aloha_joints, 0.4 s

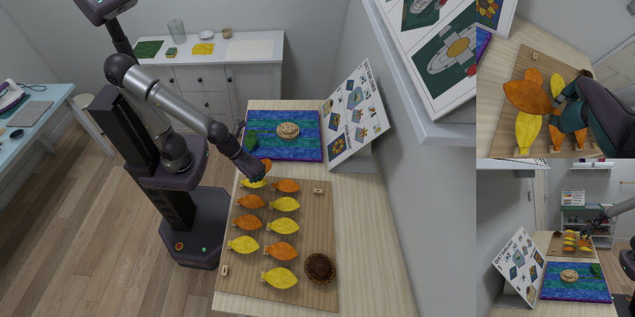R joints 8 -9 -8 130 -10 20 14, 416 -99 115, 5 1 -100, 92 -38 4, 4, tips 15 33 124, 16 59 126, 7 45 63, -10 42 56, -22 42 51. Torso joints 555. Base. Camera 514 -606 883, -18 60 -78, 98 16 -11
[0.143, -0.160, -0.143, 2.265, -0.181, 0.352, 0.253, 0.04, 0.015, 0.033, 0.124, 0.016, 0.059, 0.126, 0.007, 0.045, 0.063, -0.010, 0.042, 0.056, -0.022, 0.042, 0.051, 0.555, 0.000, 0.000, 0.000]

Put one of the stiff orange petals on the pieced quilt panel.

[-0.263, -0.079, -0.258, 2.195, 0.348, 0.368, -0.419, 0.00, 0.016, 0.048, 0.120, 0.018, 0.044, 0.121, 0.007, 0.045, 0.063, -0.011, 0.043, 0.056, -0.021, 0.042, 0.051, 0.555, 0.000, 0.000, 0.000]
